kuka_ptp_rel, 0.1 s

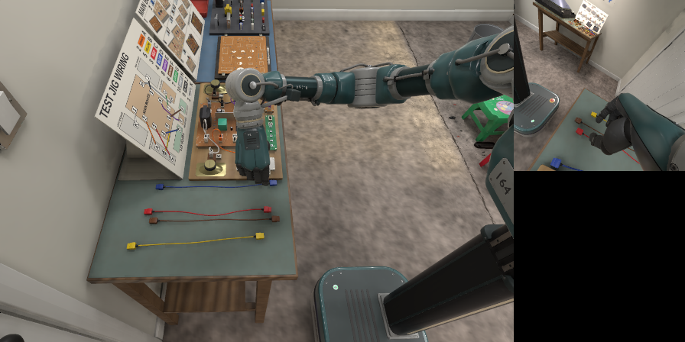R joints 23 41 -16 95 -96 100 118, 439 -214 925, -16 0 -99, 1 100 0, 11, tips 15 29 124, 15 65 126, 6 43 74, -10 40 66, -21 39 60. Torso joints 778. Base. Camera 478 207 1550, -3 -57 -82, -100 3 1

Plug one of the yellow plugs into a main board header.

PTP_REL {A1 2.43, A2 -1.03, A3 -3.68, A4 -2.68, A5 1.01, A6 -0.09, A7 1.73}
GRIP(10.8)
